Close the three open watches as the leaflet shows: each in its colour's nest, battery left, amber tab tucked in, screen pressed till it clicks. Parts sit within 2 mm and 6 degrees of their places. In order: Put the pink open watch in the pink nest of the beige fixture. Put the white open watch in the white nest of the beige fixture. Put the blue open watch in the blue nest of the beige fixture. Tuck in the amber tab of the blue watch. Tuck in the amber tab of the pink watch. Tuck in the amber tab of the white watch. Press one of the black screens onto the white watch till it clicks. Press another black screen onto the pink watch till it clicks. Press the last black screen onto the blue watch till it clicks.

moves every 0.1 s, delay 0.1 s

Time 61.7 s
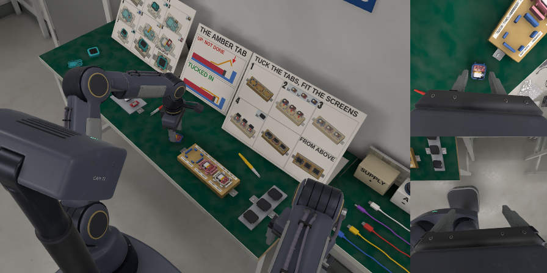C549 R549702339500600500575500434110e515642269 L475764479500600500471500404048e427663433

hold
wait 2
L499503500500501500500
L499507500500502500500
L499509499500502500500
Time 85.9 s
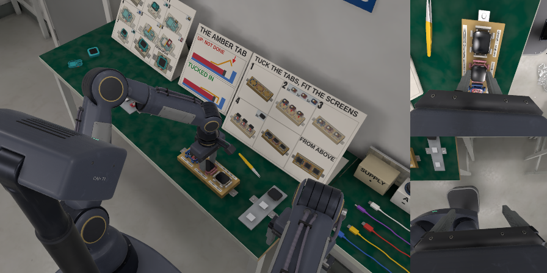C549 R549702339500600500575500434110e515642269 L503762444500600499429499430035e440659428

hold
L499501500
L499498500
L499495500
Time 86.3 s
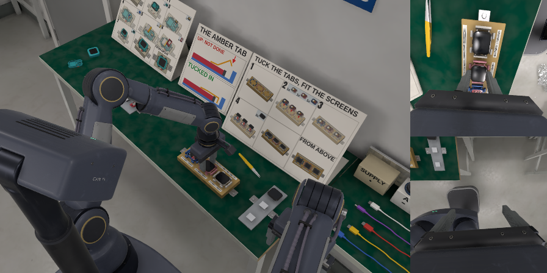C549 R549702339500600500575500434110e515642269 L503762444500600500429499430035e441659428

L499494499
hold
hold
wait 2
L499502500
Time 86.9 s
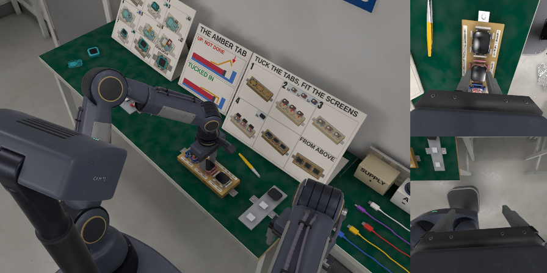C549 R549702339500600500575500434110e515642269 L503760444500600500429499430035e440659427

L499505500
hold
hold
hold
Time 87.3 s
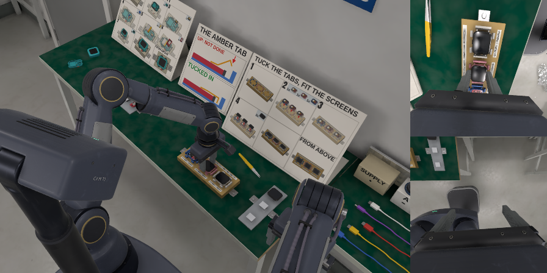C549 R549702339500600500575500434110e515642269 L503762444500600500429499430035e441659428

L499500500500500500515
L499500500500500500511
hold
hold
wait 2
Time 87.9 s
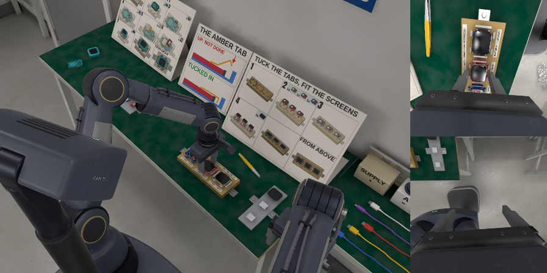C549 R549702339500600500575500434110e515642269 L503762444500600500429499430046e441659428

L500498499
L500497499
L502494498
L505491497
L515490492
